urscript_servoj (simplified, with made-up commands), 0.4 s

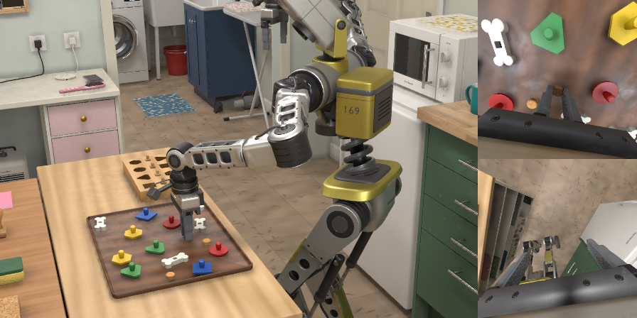R joints 126 57 -90 100 116 -115 49, 378 -278 346, 0 0 -100, 0 -100 0, 110. L joints 96 122 -111 118 -101 77 50, 189 514 21, 0 0 -100, 79 -61 0, 20. Torso joints 365. Base. Camera -745 1698 800, 51 -78 -36, -84 -54 -3
right: servoj([2.1971, 0.9891, -1.5737, 1.7411, 2.0287, -2.0107, 0.8555])
right: rq_move(0)
left: servoj([1.6811, 2.1308, -1.9451, 2.0613, -1.7580, 1.3520, 0.8753])
left: rq_move(209)
set_torso([0.365])
set_base([0.000, 0.000, 0.0000])

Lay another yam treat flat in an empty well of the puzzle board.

right: servoj([2.1956, 0.9904, -1.5743, 1.7434, 2.0276, -2.0087, 0.8557])
left: servoj([1.7066, 2.1461, -1.8641, 2.0921, -1.7246, 1.4526, 0.8791])
left: rq_move(219)
set_torso([0.366])
